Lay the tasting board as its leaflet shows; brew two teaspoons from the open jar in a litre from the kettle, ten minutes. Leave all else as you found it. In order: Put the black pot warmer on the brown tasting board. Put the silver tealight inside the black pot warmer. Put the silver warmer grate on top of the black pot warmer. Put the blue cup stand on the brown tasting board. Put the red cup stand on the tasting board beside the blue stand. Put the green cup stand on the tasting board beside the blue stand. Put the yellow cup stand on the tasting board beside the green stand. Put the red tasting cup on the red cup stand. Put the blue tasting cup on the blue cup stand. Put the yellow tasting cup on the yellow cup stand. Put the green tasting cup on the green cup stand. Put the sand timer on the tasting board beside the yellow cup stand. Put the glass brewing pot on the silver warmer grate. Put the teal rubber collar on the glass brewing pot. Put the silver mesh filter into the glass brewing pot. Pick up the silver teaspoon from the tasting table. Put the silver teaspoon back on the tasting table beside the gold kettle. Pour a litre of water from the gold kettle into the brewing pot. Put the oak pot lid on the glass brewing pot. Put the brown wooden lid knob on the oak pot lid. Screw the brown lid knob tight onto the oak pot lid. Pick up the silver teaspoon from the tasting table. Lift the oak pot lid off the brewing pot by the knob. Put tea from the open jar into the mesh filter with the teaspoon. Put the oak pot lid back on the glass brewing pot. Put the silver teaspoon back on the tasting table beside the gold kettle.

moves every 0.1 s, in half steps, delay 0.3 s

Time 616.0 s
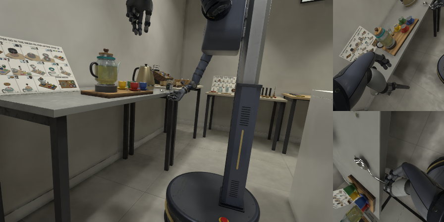C511 R507537603419491442474594523000t515542624i524554625m506554625r490542557l478542551e584446631 L475462428500600500558500418047t515484625i523423625m506423626r490460566l479461559e554401367

R500474500 L450478567
R500466500496504500500 L441482579500502500500
R500460500488508500500 L437490584500502500500
R499454498481514500500 L438494586500504500500
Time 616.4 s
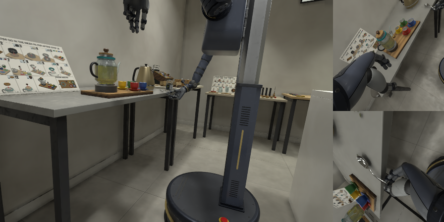C511 R507534603419491442474594523000t515542624i524555625m506554625r490542556l478542551e586445631 L470458435500600500557500418047t515484625i523423625m506423626r490460566l479461559e546402366

R500448500475520502500 L438496586
R500448507473524503500 L438498589501502502500e365616564
R498450515472524501500 L438500589501502502500e380590583
R498454523472522501500 L439498591501504502500
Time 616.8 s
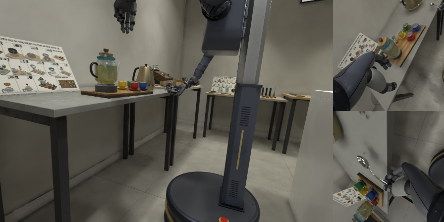C511 R507522603413484453476596513000t515542624i524555625m506554625r490542556l478542551e593438632 L454456456501600499555499417047t515484625i523423625m506423626r490460566l479461559e508425370

R497456525473522503500 L441500589
R498456527473522503500 L439502588499504503500
R496454528472522501500 L439502588
R496454531472522501500 L438504586499504503500
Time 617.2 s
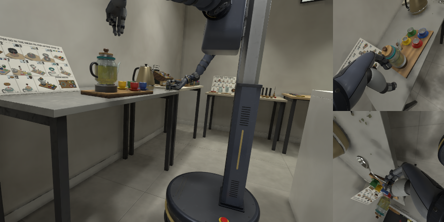C511 R506512608407476474476597497000t515542624i524555625m506554625r490542556l478542551e598433631 L440456476501600500554500416047t515484625i523423625m506423626r490460566l479461559e484441390

R495456534473524503500 L440510585501504502500
R496458538473524503500t501508497i499495498r500501500 L442516581500504500500
R495460541472522501500 L445522575
R494464539472522501500 L460522553
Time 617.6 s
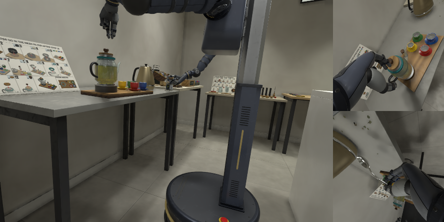C511 R505502616404472496473594481000t515542624i524555625m506554625r490542556l478542551e604428630 L426457495501600500552500414047t515484625i523423625m506423626r490460566l479461559e470444411

R494468535472522501500 L477520531500502504500
R495470534475524502500 L489510512
R495470536475524502500 L498504501501500502500
R492470540472522501500
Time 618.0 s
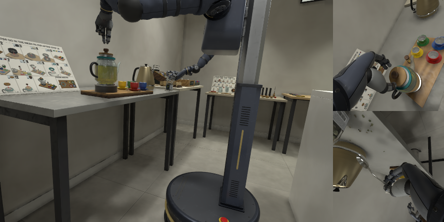C511 R503495624405473516469590468000t515542624i524554625m506554625r490543556l478542551e608425629 L418461507501600499551499414047t515484625i523423625m506423626r490460566l479461559e466445422

R493472545472522501500
R493474545474524500500
R493474545474524500500
R492476540472524501500
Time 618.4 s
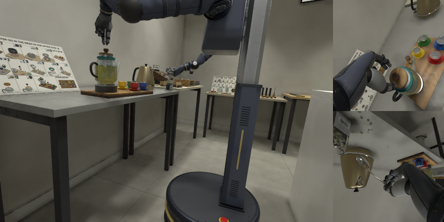C511 R502488635411479540461580455000t515542624i524554625m506554625r490543556l478542551e611422628 L417462507500600500550500414047t515484625i523423625m506423626r490460566l479461559e466445424

R492478540472524501500
R493480538475522502500
R494482535475522502500
R493482542477520501500
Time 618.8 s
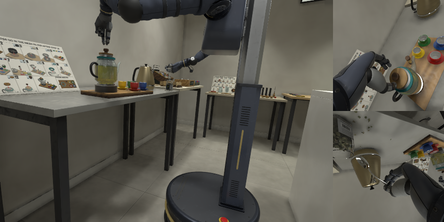C511 R501483644419488557453571448000t515542624i524554625m506554625r490543556l478542551e613421627 L417462507500600500550500414047t515484625i523423625m506423626r490460566l479461559e466445424

R493482549479518501500
R493490542484514501500
R494498525488508500500
R497500511496504500500
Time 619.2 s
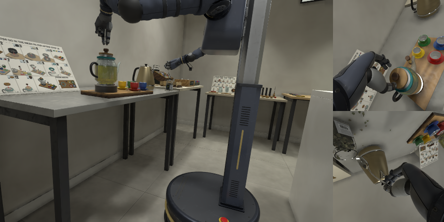C511 R499480654429499570444561444000t515542624i524554625m506554625r490543556l478542551e613420627 L417462507500600500550500414047t515484625i523423625m506423626r490460566l479461559e466445424

R499500503
hold
hold
R500506500507506500500 L500504500
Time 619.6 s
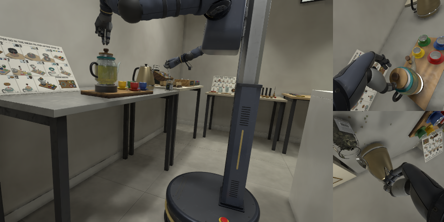C511 R499479659433504574441557443000t515542624i524554625m506554625r490543556l478542551e612420628 L417462507500600500550500414047t515484625i523423625m506423626r490460566l479461559e466445424

R502514499514512500500 L500510500
R503524498512510500500 L500520500
R506530501 L499526498t500499500
R505534504 L499528498
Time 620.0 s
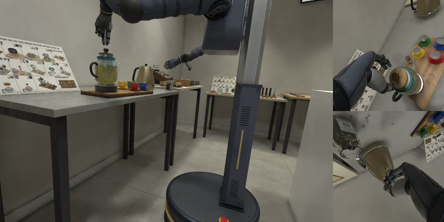C511 R499481659436500577438559449000t515542624i524554625m506554625r490543556l478542551e610421628 L417463507500600500550500414047t515484625i523423625m506423626r490460566l479461559e466446424

R504536502 L500524500t500498499m500501499
R503536501501500497500 L500520500t500499500i500501501m500501500
R502538499 L500518500i500501500
R500538500502500499500 L500512500
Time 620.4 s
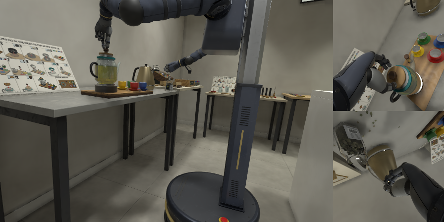C511 R500487660438498578437560451000t515542624i524554625m506554625r490543556l478542551e608423629 L417468507500600500550500414046t515484625i523423625m506423625r490460566l479461559e467448423

R500536500502500499500t500507498m500495498 L500506500t500496500i500504500m500504500
R507536503498500501500 Lt500487500i500511500m500512500
R508534505 Li500511500m500512500
R507528503502500496500 Lt500487500i500512500m500513500
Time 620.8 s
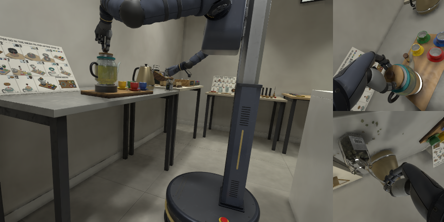C511 R500495660438498578438562452000t515542624i524554625m506554625r490543556l478542551e604426630 L417471507500600500550500414044t515483625i523424625m506424625r490460566l479461559e468450423

R503524501507500489500t501509497i499498499 Lt500496499i500504500m500503499
R496514498511500484500 Lt501489496i500502499m499505497r500500499l500500499
R492504495514500482500 L500502500t502478492i499506497m499509495r500500497l500500497
R487498491516500480500t503509497 Lt502479493
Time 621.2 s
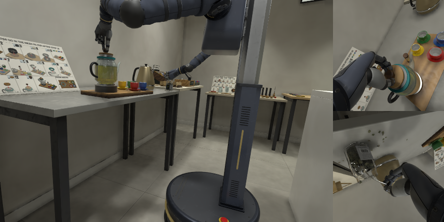C511 R501502660437499578440564453000t513541624i524553624m507554625r490543556l478542551e601429631 L417471507500600500550500414022t515473626i524436626m507435627r490460566l479461559e468450423

R485494488515502479500 Li499509497m500511496r500500497l501500497
R484492486513500480500 Lr500500497
R485494488516500480500 Ll500500498
R485496488516500480500 Lr500500497l500500498
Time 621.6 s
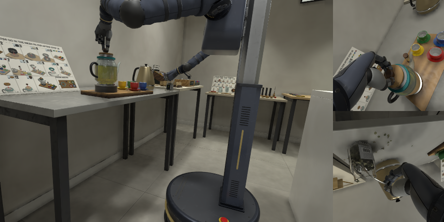C511 R499502659438499578450578461000t514541624i523553624m507554625r490543556l478542551e599430632 L417472508500600500550500414020t515470624i524435625m506434625r490460563l479460556e468450423

R486498490515500479500
R486500490515500479500 Lr500499497l500499498
R486500490515500479500
R485498488514500482500e470504505
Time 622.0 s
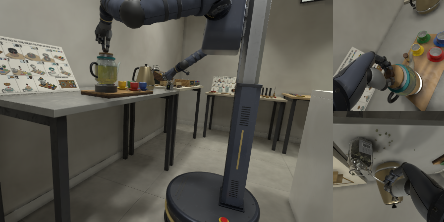C511 R495502656437500578463588471000t514542624i523554625m507554625r490543556l478542551e595431632 L417472507500600500550500414020t515470624i524436625m506434625r491460559l479460554e468450423

R486494490513500483500 Lt501482494r499499499l500499498e498494497
R487494491514500482500
R489500490514500482500
R489506490515500479500t503508498i499496499m499495497 Lr500499499
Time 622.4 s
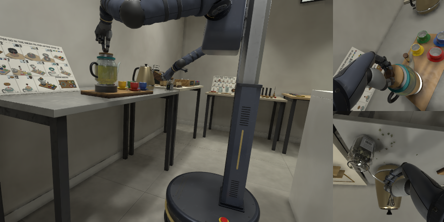C511 R493502654437500578475595480000t514542624i523554625m507554625r490543556l478542551e591432633 L417472508500600500550500414020t516470624i524436625m506434625r491459558l479459552e468450423

R490510492517500478500
R491512494517500478500
R492512495517502478500
R492514495518502477500
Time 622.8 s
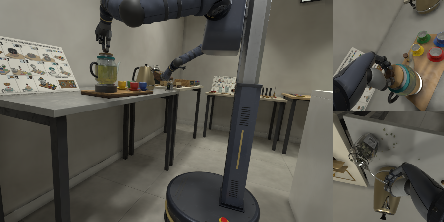C511 R490502652437501578490599491000t515541625i523554625m507554625r490543556l478542551e585433633 L417472507500600500550500414020t515470624i524436625m506434625r490458556l478459551e467449422

R494516494520500476500
R495510496517500478500
R495502496513500483500
R496496498508500490500
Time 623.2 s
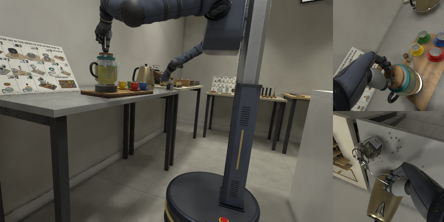C511 R488506651438501578510599507000t515541625i523554625m507553624r490543556l478542551e574437633 L417472507500600500550500414020t515470624i524436625m506434625r490458556l478459551e467449422

R499496498504500495500
R500496500
hold
hold
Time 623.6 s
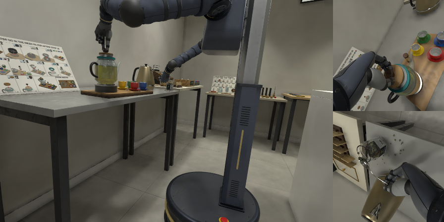C511 R488506650437502578519597513000t515541625i523555625m507553624r490543556l478542551e570438632 L417472507500600500550500414020t515470624i524436625m506434625r490458556l478459551e467449422

hold
Lt500482494r500499499
Rt501509497m499497499
R504500495500504500500t501514495i499493498m499495498
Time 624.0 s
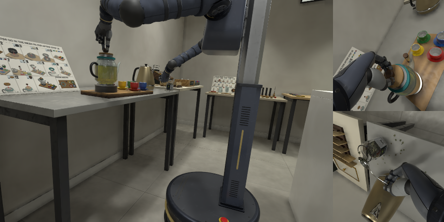C511 R488505650438502578520597513000t515541625i523555625m507553624r490543556l478542551e570438632 L417472507500600500550500414020t515470624i524436625m506434625r490458556l478459551e467449422

R507498489497512502500t502517493i498492497m499493497
R505496490496512505500
R502496496494506506500i498491496
R503494501492500510500
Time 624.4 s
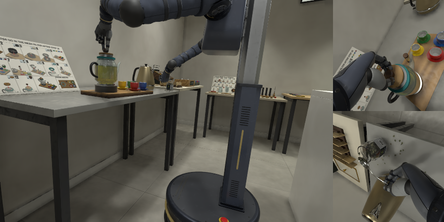C511 R489505649441502581519597512000t515542624i524554625m506553625r490543556l478542551e569438632 L417472507500600500550500414020t515470624i524436625m506434625r490457556l478459551e467449422

R505490504488500515500
R506486506485500517500
R505482504484500520500
R506482506484500520500
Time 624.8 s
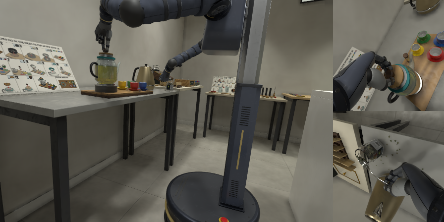C511 R489504649443503582512599505000t515542624i523554625m506553625r490543556l478542551e572437633 L417472507500600500550500414020t515470624i524436625m506434625r490457556l478459551e467449422

R507482507482500521500
R509482506482498521500
R509482506482498521500
R510482508482500521500t501517494
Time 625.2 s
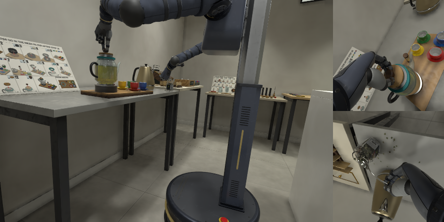C511 R491500651442505581497600492000t515542624i523554625m506553625r490543556l478542551e581434633 L417472507500600500550500414020t515470624i524436625m506434625r490457556l478459551e467449422

R511484510482500521500
R511486510482500521500
R511486510482500521500
R513486509482500521500
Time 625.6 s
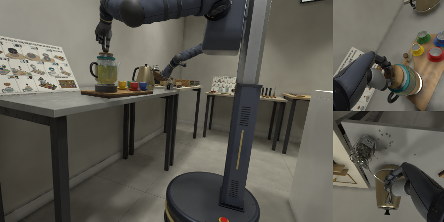C511 R493497652441507580482596478000t515542625i523554625m506553625r490543556l478542551e590431633 L417472507500600500550500414020t515470624i524436625m506434625r490457556l478459551e467449422

R513490509484500520500
R511490510484498520500
R512490511484498520500
R514492510484500520500
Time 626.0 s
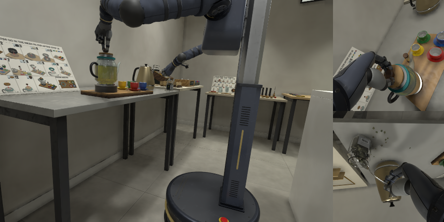C511 R495494654440509580469589467000t515542625i523554625m506553625r490543556l478542551e596429632 L417472507500600500550500414020t515470624i524436625m506434625r490457556l478459551e467449422

R514494510484500520500 Li498509497m500512495
R511496510486500516500
R507498507490500511500
R504498502
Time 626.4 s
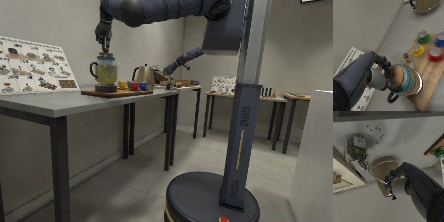C511 R498492657438510578455577455000t515542625i523554625m506553625r490543556l478542551e604425630 L417472507500600500550500414020t515470624i524436625m506434625r490457556l478459551e467449422

R502498499498500501500
R500500500
R500500500
hold
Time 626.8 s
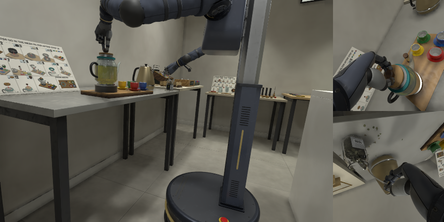C511 R499492657438510578451572451000t515542625i523554625m506553625r490543556l478542551e606425630 L417472507500600500550500414020t515470624i524436624m506435625r490457556l478459551e467449422

hold
hold
hold
hold
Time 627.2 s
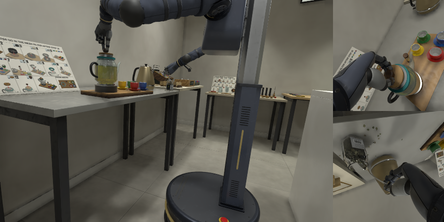C511 R499492657438510578451572451000t515542625i523554625m506553625r490543556l478542551e606425630 L417472507500600500550500414020t515470624i524436624m506435625r490457556l478459551e467449422

hold
R501500502499502503500
R502504506499504506500
R502508511497506507500
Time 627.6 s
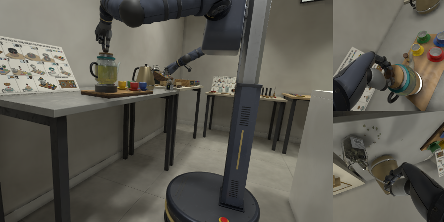C511 R499492657438510578451572451000t515542625i523554625m506553625r490543556l478542551e606425630 L417472507500600500550500414020t515470624i524436624m506435625r490457556l478459551e467449422

R505510511498508508500t500517493
R503508508
R501508502
R502514499502500496500
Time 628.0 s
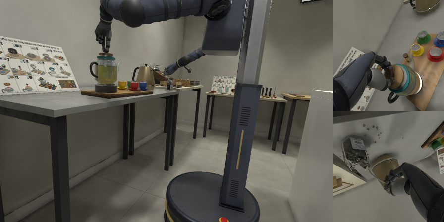C511 R499493660441508580445569452000t514542625i523554625m506553625r490543556l478542551e605425630 L417472507500600500550500414020t515470624i524436624m506435625r490457556l478459551e467449422

R502518499504500495500
R501520502504500495500
R501522502504500495500
R503522501506500494500
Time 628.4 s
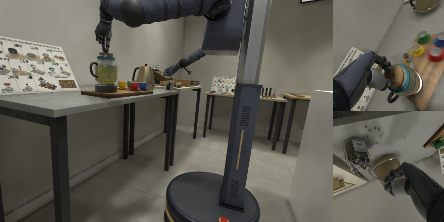C511 R500496660441508581446570454000t514542624i523554625m506554625r490543556l478542551e603426631 L417472507500600500550500414020t515470624i524436624m506435625r490457556l478459551e467449422

R503520501506500494500
R504520502505500492500
R504518502505500492500
R503514501504500495500
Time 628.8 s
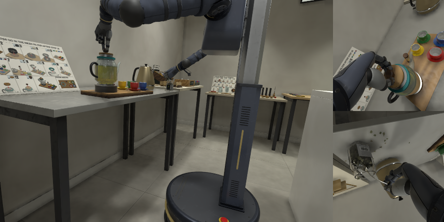C511 R500500660441507581449574456000t514542624i523553625m506554625r490543556l478542551e601427631 L417472507500600500550500414020t515470624i524436624m506435625r490457556l478459551e467449422

R501508502
R501504502502500499500t503517494i499494498
hold
hold
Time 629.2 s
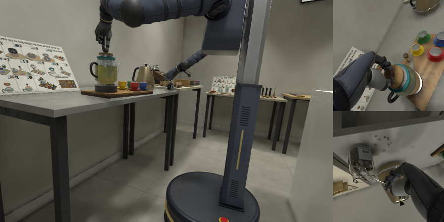C511 R500504661442507581452577459000t513542624i523553624m506554625r490543556l478542551e599429632 L417472507500600500550500414020t515470624i524436624m506435625r490457556l478459551e467449422

Rt504518493
hold
hold
hold
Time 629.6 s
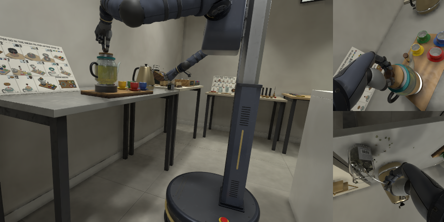C511 R500504661442507581452578459000t513542625i523553625m506555625r490543556l478542551e599429632 L417472507500600500550500414020t515470624i524436624m506435625r490457556l478459551e467449422

hold
hold
hold
R500500500
